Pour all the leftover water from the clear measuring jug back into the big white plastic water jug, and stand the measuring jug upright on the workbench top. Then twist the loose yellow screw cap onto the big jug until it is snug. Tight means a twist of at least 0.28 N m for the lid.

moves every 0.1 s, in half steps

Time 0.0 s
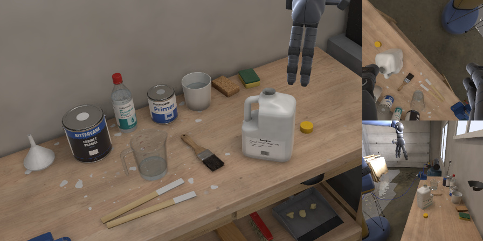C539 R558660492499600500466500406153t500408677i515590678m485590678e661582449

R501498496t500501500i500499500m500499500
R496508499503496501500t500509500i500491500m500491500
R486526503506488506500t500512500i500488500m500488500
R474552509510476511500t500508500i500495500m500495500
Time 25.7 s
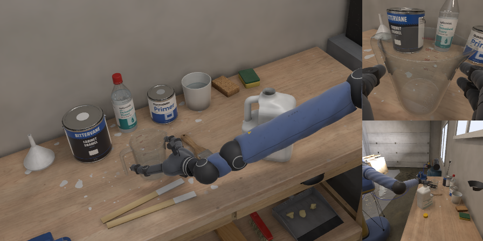C539 R447772534432532566570502572134t500421677i515577678m485577678e611713526

R526484472
R547470454
R566458439
R582446438492498507500
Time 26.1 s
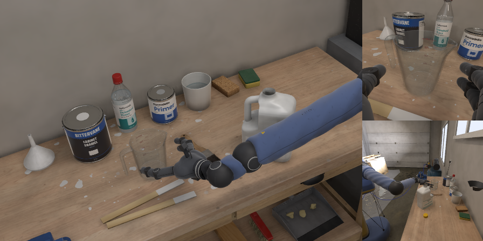C539 R459766524431532565569503572134t500421677i515577678m485577678e619711526

R597440449478494516500
R603440468467492522500
R597442485464492523500
R590442496462492524500
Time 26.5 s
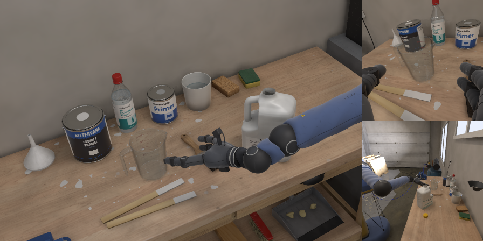C539 R477755518424534555564527572134t500421677i515577678m485578678e646700521

R589434501460494525500
R591430500457496523500e647448436
R595422499457498521500
R596414503456500520500
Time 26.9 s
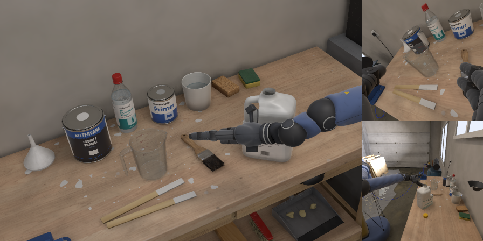C539 R497741518416535543555559560134t500421677i515577678m485578678e677688509

R595410505457504515500
R596406507456506513500e619470410
R595402511455508511500
R594402516454510508500
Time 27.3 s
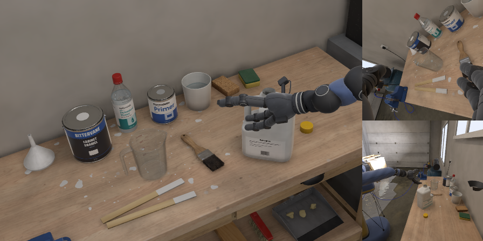C539 R521719520414539534549582530134t500421677i515577678m485578678e702680490

R594404520454514503500
R591404525453518499500
R595412535451522492500
R597422547450524485500e522452461
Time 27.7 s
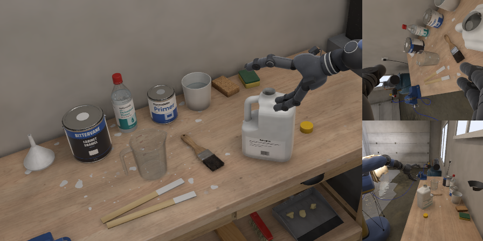C539 R542701526420552530552585492134t500421677i515577678m485578678e715671475

R593448561450526477500e500442483
R586480572452524470500e474428505
R573510576458522466500e455442530
R558538571469516464500e444456545
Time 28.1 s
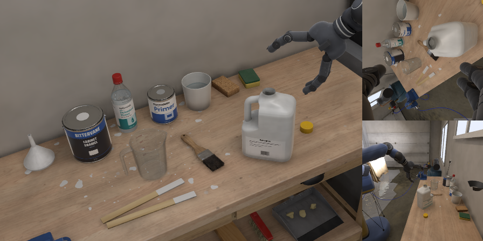C539 R561700541438576521564564457134t500421677i515577678m485578678e711659474

R549560568474512462500
R543572563479508465500
R537582559484504465500
R532588557488502464500
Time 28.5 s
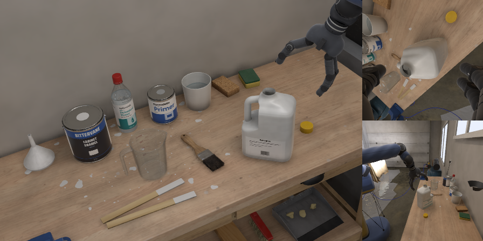C539 R571717555460591510575539447134t500421677i515577678m485578678e698649484

R528596556490500465500
R527600552491498467500e416498563
R525600548493498468500e416510563
R523598547496496470500e417518561
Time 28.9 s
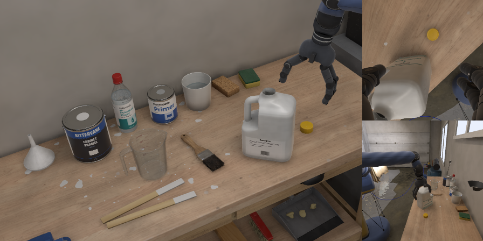C539 R577740567482598502583516447134t500421677i515577678m485578678e681647496

R521596541498494471500e419528560
R519586536499494473500e425526552
R516566526499496479500e437510537
R510540516500498487500e452496521
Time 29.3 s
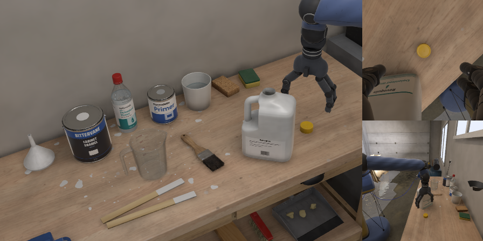C539 R580757575499600499587501450134t500421677i515577678m485578678e666650506

R506514504e474498511
Re489504506
hold
hold
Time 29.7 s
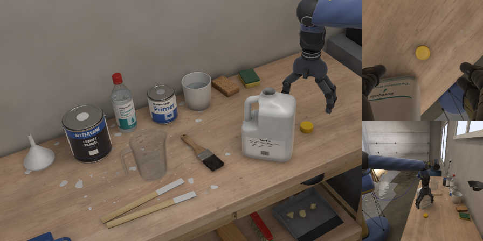C539 R581758575500600500587500450134t500421677i515577678m485578678e663649506

R503516501t500507500i500492500m500493500e487500506
R506538504t500512500i500487500m500488500e479490505
R509558507502500499500i500487500m500488500e472484505
R510572509t500507500i500487500m500488500e475504513
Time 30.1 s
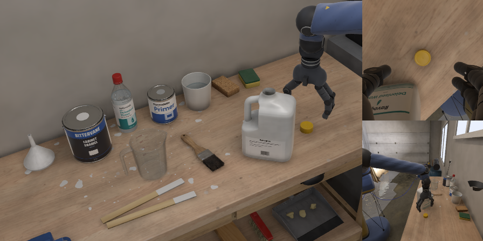C539 R582769577501600500587499450112t500432677i515565678m485566678e659645507

R508576506t500505500i500487500m500488500
R508574504t500504500i500487500m500488500
R505556502t500506499i500488500m500488500
R504536499t500508499i500494500m500495500
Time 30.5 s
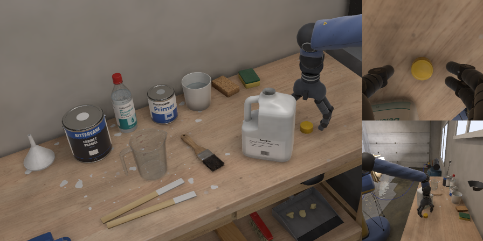C539 R583783578500600500587499450092t500437677i515550678m485553678e657651510

R501524497t500510500i500496500m500495500
R501518496t500510500m500496500
Rt500503500i500499500m500499500
R501500497t500506500i500493500m500492500
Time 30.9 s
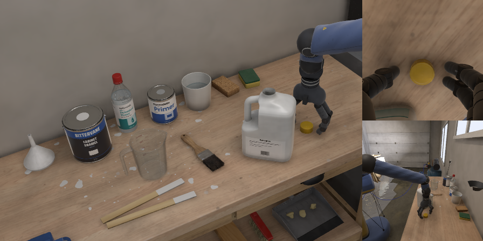C539 R583787578500600500587500450080t500446676i515548678m485549678e657654511

Rt500503500i500499500m500498500
Rt500508500i500495500m500494500
Rt500503500i500496500
Rt500505500i500495500m500495500
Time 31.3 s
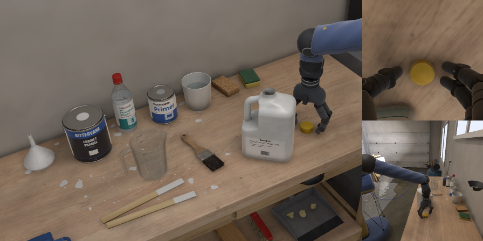C539 R583787578500600500587500450069t500452676i515543678m485544678e657654511

R501498497500502500500t500505500i500495500m500495500
Ri500495500m500495500
Rt500505500i500495500m500495500
Rt500505500i500495500m500495500
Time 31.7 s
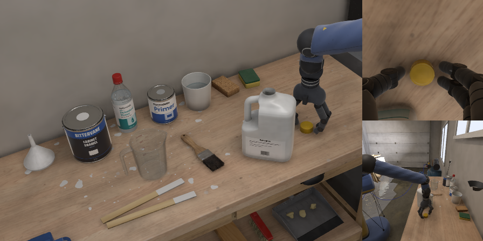C539 R583787578500600500586500449058t500458676i515538678m485538678e657654511

Rt500505500i500495500m500495500
Rt500505500i500495500m500495500
Rt500505500i500495500m500495500
Rt500505500i500495500m500495500
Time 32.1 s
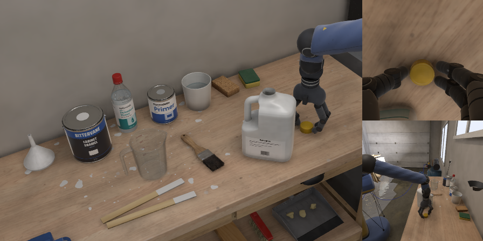C539 R583787578500600500586500449046t500464677i515532678m485533678e657654511

Rt500505500i500495500m500495500
Rt500505500i500495500m500495500
R501492497500498500500t500499500i500496500m500499500
R501476497500492500500t500499500i500499500
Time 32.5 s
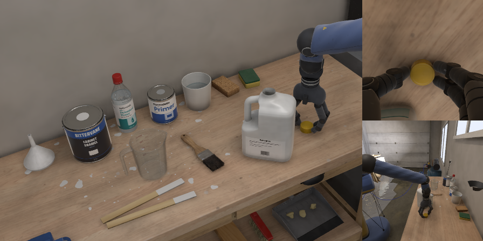C539 R583787578500600500587500451042t500465677i515528678m485531679e657654511

R501454497500486500500t500512497i500493498m500491497
R501424496500478500500t500525492i500486495m500483494
R501398496500470500500t500532488i500478492m500476492
R501380496500464500500
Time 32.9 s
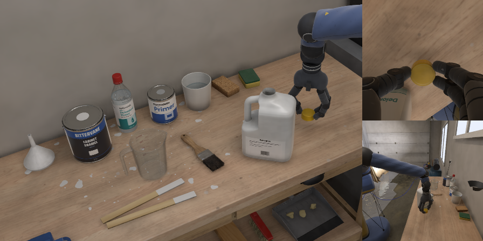C539 R583769578501600501595500468037t500469676i515526677m485530678e657644507

R499372498500460500500m500475492
R499370498498458501500
R499372498498460501500
R499370498498460501500e474434469
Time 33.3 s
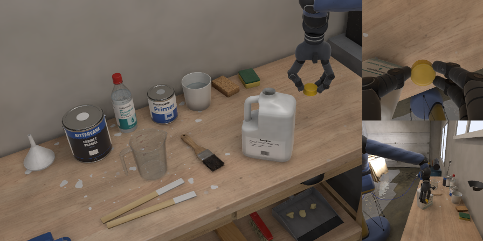C539 R583741578500600501600500499037t500469676i515526677m485530678e655626498

R499370498498458501500
R497372492498456501500
R488376485500452500500
R470398464499446498500
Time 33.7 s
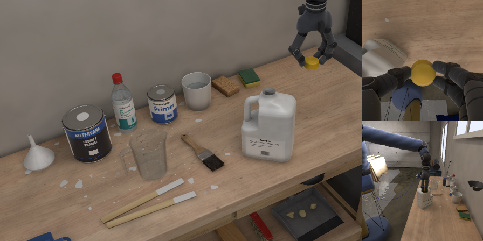C539 R581714576500600501594500534037t500469676i515526677m485530678e649608488

R451426443497438499500
R435460427498436501500
R427484417498436501500
R429498417498440501500e480484490
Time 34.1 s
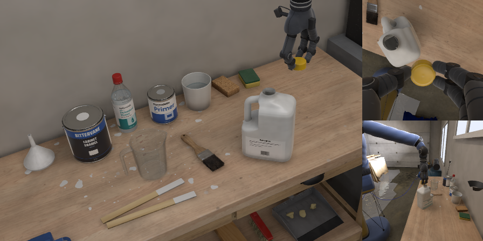C539 R566707560501600501567499574037t500469676i515526677m485530678e642597479

R436500425498448501500
R453498444499462503500
R468496462499474503500
R486498479
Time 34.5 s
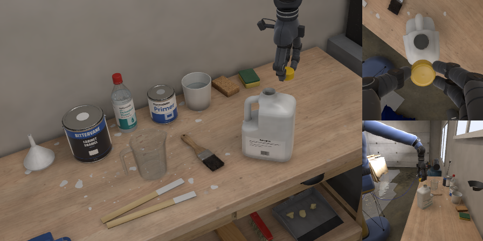C539 R556707549500600501545499589037t500469676i515526677m485530678e639593476

hold
R501498496
hold
hold
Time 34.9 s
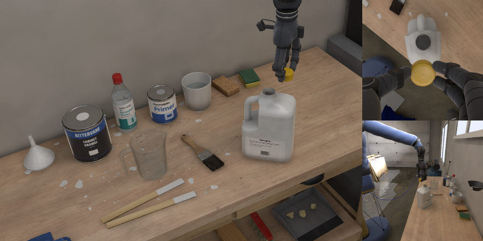C539 R556707549500600500545500589037t500469676i515526677m485530678e640593477

R501496497500498500500
R496502499
R483514506
R470524512
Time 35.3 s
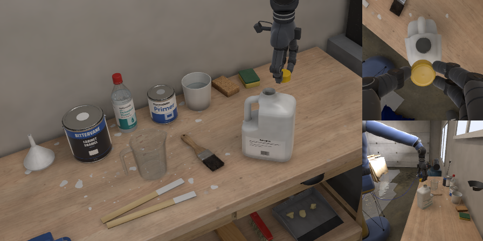C539 R553710550500600500544500590037t500469676i515526677m485530678e638594478

R460530518
R462532518
R470532512
R483528506
